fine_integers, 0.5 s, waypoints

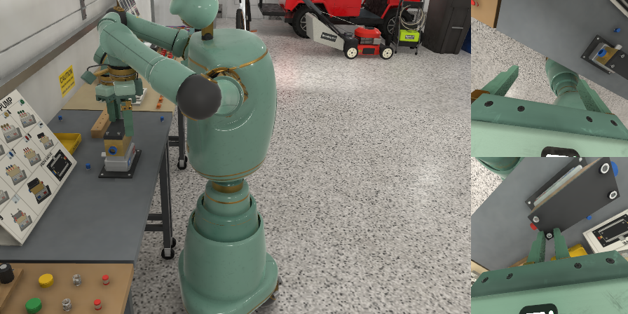R 396 -42 1005, 1 0 -100, 58 82 0, 17. L 350 271 1122, 0 0 -100, 5 -100 0, 110. Base. Camera 331 1276 1567, -24 -84 -49, -97 25 4
39596,-4202,100524,9490,29885,-22,1697,34990,27094,112205,31385,841,24,11000,0,0,0

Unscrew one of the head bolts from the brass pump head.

39573,-4201,100467,18028,25693,-81,1697,34969,27108,112217,31386,841,25,11000,2,20,0
